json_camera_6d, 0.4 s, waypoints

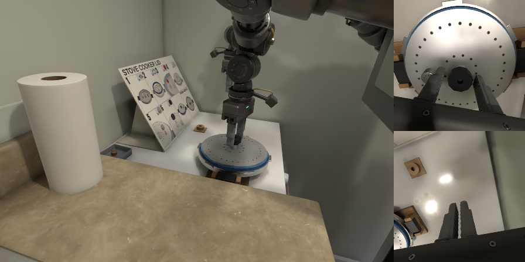R 134 -178 930, -4 90 43, 38 -38 84, 6. L 115 23 667, -4 90 43, -59 33 -74, 50. Base. Camera 391, 4 -90 -43
{"right": {"position": [0.134, -0.178, 0.930], "rotation": [-0.923, -0.198, 0.330, 0.383, -0.382, 0.841], "gripper": 0.006}, "left": {"position": [0.115, 0.023, 0.667], "rotation": [0.806, 0.281, -0.522, -0.591, 0.325, -0.738], "gripper": 0.050}, "base": [0.000, 0.000, 0.000]}

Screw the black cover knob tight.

{"right": {"position": [0.134, -0.178, 0.930], "rotation": [-0.923, -0.198, 0.330, 0.383, -0.381, 0.842], "gripper": 0.008}, "left": {"position": [0.115, 0.023, 0.667], "rotation": [0.969, -0.072, 0.235, 0.244, 0.422, -0.873], "gripper": 0.050}, "base": [0.000, 0.000, 0.000]}
